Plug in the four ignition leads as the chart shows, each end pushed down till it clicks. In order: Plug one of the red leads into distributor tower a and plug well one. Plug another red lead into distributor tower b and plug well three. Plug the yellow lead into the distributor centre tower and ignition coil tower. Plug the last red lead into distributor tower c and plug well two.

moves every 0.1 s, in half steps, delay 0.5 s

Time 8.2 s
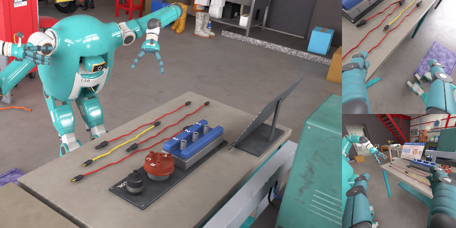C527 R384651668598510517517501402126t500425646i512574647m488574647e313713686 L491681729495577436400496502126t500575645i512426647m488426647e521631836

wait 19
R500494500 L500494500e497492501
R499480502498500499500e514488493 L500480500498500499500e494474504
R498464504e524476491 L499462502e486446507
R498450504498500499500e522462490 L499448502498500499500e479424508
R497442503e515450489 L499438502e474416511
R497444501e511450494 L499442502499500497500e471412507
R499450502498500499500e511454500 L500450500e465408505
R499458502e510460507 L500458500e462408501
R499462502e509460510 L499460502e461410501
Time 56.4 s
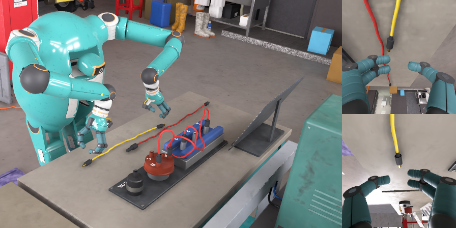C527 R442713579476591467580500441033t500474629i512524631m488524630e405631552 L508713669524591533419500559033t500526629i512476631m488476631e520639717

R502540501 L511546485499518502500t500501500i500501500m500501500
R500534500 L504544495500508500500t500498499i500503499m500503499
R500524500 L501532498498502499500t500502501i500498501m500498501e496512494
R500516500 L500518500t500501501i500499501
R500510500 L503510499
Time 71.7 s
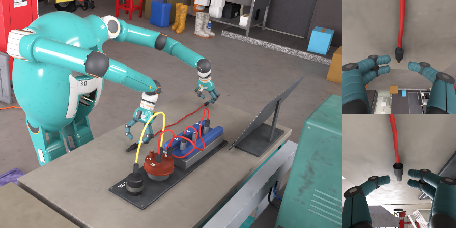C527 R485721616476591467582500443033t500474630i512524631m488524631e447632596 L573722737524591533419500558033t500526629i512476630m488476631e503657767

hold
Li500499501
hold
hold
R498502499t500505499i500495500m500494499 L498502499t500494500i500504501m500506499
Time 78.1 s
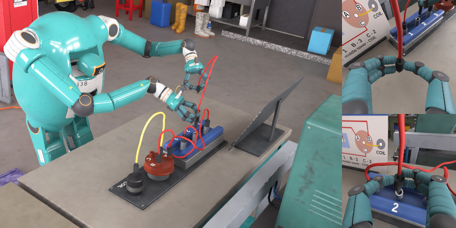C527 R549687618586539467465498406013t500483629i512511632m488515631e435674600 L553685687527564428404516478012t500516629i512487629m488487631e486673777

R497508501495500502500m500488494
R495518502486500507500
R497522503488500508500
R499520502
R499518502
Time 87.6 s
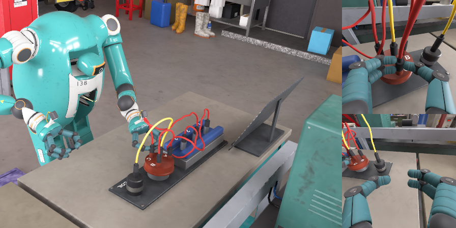C527 R439685535583539460458498409032t500475630i512524630m488524630e317653566 L503700573552538423417502445011t500516630i512488629m488487630e468700690

L502500501
hold
L502498501
hold
hold
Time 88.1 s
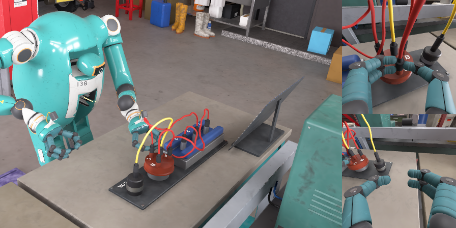C527 R439685535583540460458498409032t500475630i512524630m488524630e317653566 L503700573552539424417502445011t500516630i512488629m488487630e468700690

L502502501t500489493i500508496m500510495
L502504501t500496498i500503499m500504499
Lt500501500i500499500m500499500
Lt500502500i500498500m500497500
Lt500504500i500496500m500496500
Lt500504500i500495500m500495500
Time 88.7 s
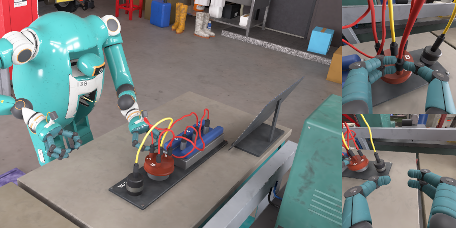C527 R439684535583539460458498409032t500475630i512524630m488524630e317653566 L503700573552539424417502445011t500516630i512488629m488488631e468700690

Lt500509500i500490501m500490500
L497496501t500507500
L487486514t500504500
L477478534
L465470557e491520535
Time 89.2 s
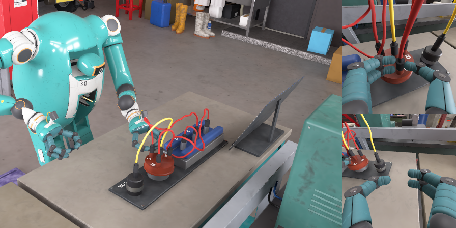C527 R439685535583539460458498409032t500475630i512524630m488524630e317653566 L504701574552539424417503445017t500519630i512485630m488485631e468700690

L455464574e489524545
L452462582e483526549
L453466584e481524549
L459466587e485520550
L467468586e488516547
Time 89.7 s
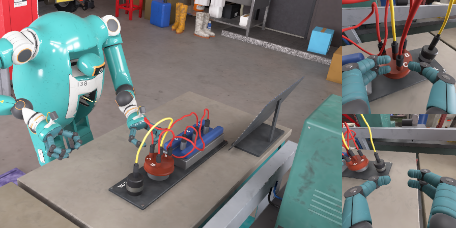C527 R439685535583539460458498409032t500475630i512524630m488524630e317653566 L500697579552539424417503445033t500526630i512476631m488476631e467702692

L483472571
L495480548
L501490524
L501498507
hold
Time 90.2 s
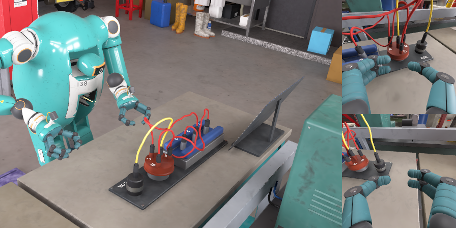C527 R439685535583539460458498409032t500475630i512524630m488524630e317653566 L488687602552539424417502444033t500526630i512476631m488476631e463708706

hold
hold
hold
hold
hold
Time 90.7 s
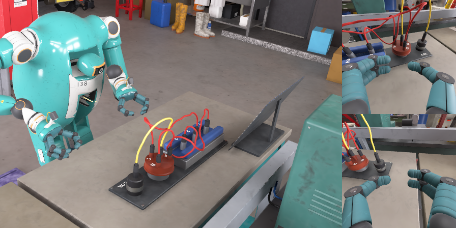C527 R439685535583539460458498409032t500475630i512524630m488524630e317653566 L487684611552539424417502444033t500526630i512476631m488476631e462710712

hold
hold
hold
hold
hold
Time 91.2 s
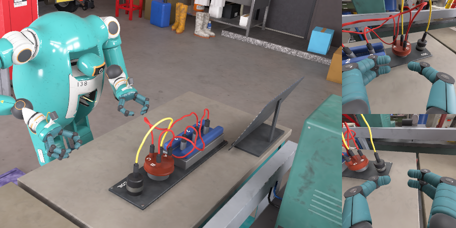C527 R439685535583539460458498409032t500475630i512524630m488524630e317653566 L487684611552539424417502444033t500526630i512476631m488476631e462710712

hold
hold
hold
hold
hold
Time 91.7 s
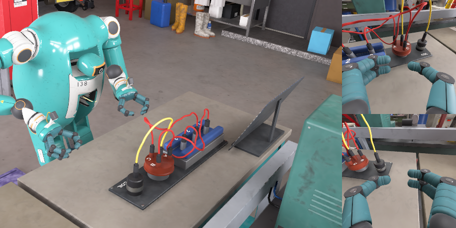C527 R439685535583539460458498409032t500475630i512524630m488524630e317653566 L487684611552539424417502444033t500526630i512476631m488476631e462710712

done
